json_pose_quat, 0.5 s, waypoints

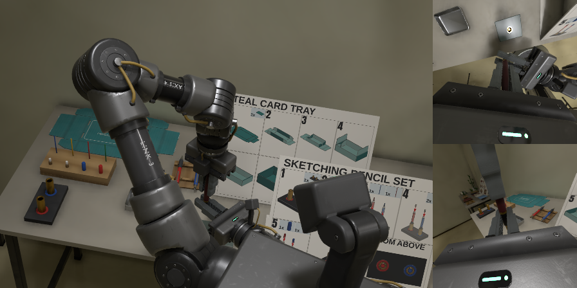R 371 373 922, 31 95 0, 95 -31 -1, 10. L 367 362 977, 0 0 -100, -18 -98 0, 13. Base. Camera -541 -9 1950, 71 28 -65, 43 -90 9
{"right": {"position": [0.371, 0.373, 0.922], "rotation": [0.416, -0.575, -0.412, -0.572], "gripper": 0.010}, "left": {"position": [0.367, 0.362, 0.977], "rotation": [0.001, -0.996, 0.089, 0.002], "gripper": 0.013}, "base": [0.000, 0.000, 0.000]}

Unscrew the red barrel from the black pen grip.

{"right": {"rotation": [0.412, -0.572, -0.415, -0.575], "gripper": 0.006}, "left": {"rotation": [0.000, -0.996, 0.089, 0.003], "gripper": 0.028}}
